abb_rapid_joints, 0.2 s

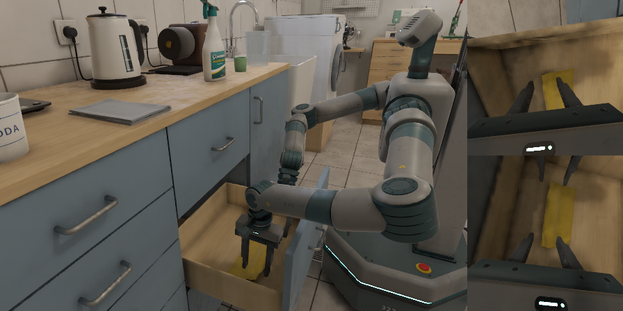R joints 76 -22 -102 78 -111 56 15, 413 399 409, 4 44 -90, 100 1 5, 60. L joints -32 86 13 111 79 -71 -69, 413 585 407, 5 0 -100, 100 0 5, 60. Torso joints 288. Camera 162 1216 1085, 41 -82 -41, -90 -44 -2
T_ROB_R: MoveAbsJ [75.8,-22.3,-102.0,78.0,-111.5,56.0,15.0], vmax, fine, tool0;
T_ROB_R: g_MoveTo 59.6;
T_ROB_L: MoveAbsJ [-31.6,85.9,13.0,110.9,78.5,-71.0,-68.6], vmax, fine, tool0;
T_ROB_L: g_MoveTo 60.0;
Set_torso [288.0];

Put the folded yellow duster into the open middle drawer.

T_ROB_R: MoveAbsJ [73.8,-22.4,-100.5,73.9,-105.6,55.8,9.4], vmax, fine, tool0;
T_ROB_R: g_MoveTo 44.6;
T_ROB_L: MoveAbsJ [-39.9,98.8,9.5,107.5,88.1,-60.6,-68.1], vmax, fine, tool0;
T_ROB_L: g_MoveTo 46.6;
